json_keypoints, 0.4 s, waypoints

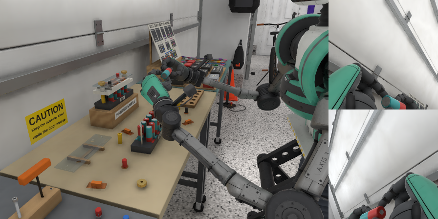R 490 -61 1089, 0 100 0, 82 0 57, 11, tips 17 28 124, 16 62 126, 7 45 63, -10 43 56, -22 42 51. L 490 4 1085, -1 -100 3, -82 -1 -57, 6, tips 15 -31 124, 16 -60 125, 6 -43 69, -10 -40 61, -21 -40 55. Base. Camera 278 766 1298, 24 -89 -38, -96 -27 0
{"right": {"points": [490.4, -181.3, 1088.7, 477.6, -61.3, 1079.8, 502.6, -61.2, 1097.2], "thumb": [17.5, 28.3, 124.1], "index": [16.0, 62.2, 125.5], "middle": [6.5, 45.4, 62.8], "ring": [-10.0, 42.6, 55.7], "little": [-21.9, 41.7, 50.7]}, "left": {"points": [491.4, 124.0, 1082.0, 479.5, 4.0, 1078.1, 500.5, 4.2, 1092.8], "thumb": [15.2, -31.1, 123.9], "index": [16.4, -60.2, 125.2], "middle": [6.4, -43.3, 69.3], "ring": [-9.9, -39.9, 60.9], "little": [-20.8, -39.8, 54.7]}, "base": [0.0, 0.0, 0.000]}

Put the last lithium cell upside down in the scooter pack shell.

{"right": {"points": [487.5, -220.7, 1098.0, 472.7, -102.4, 1075.0, 503.8, -100.4, 1096.2], "thumb": [15.4, 23.9, 124.1], "index": [15.1, 68.8, 125.5], "middle": [6.5, 44.4, 66.8], "ring": [-10.0, 41.6, 59.7], "little": [-21.9, 40.7, 53.7]}, "left": {"points": [494.3, 130.4, 1093.3, 483.9, 11.9, 1074.4, 500.2, 10.3, 1085.9], "thumb": [17.2, -44.1, 120.9], "index": [18.0, -48.2, 121.2], "middle": [6.5, -43.4, 64.6], "ring": [-9.9, -41.0, 57.9], "little": [-21.1, -40.6, 51.7]}}
